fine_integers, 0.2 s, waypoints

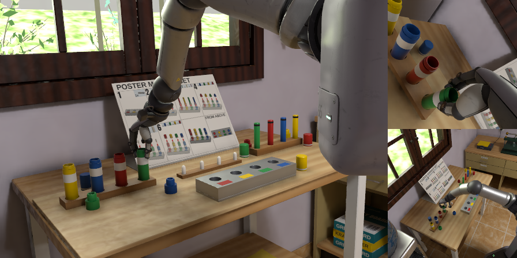R 475 -534 97, -1 0 -100, 82 -57 -1, 22, tips 13 21 104, 20 55 105, 6 56 105, -8 36 47. Base. Camera 218 406 365, 12 -97 -21, -99 -11 -4
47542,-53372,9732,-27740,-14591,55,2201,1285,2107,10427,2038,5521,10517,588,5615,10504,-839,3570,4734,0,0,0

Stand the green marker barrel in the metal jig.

47540,-53409,11271,-27749,-14585,54,720,1484,4067,9819,1902,4506,10230,523,4569,10118,-837,3574,4725,0,1,5
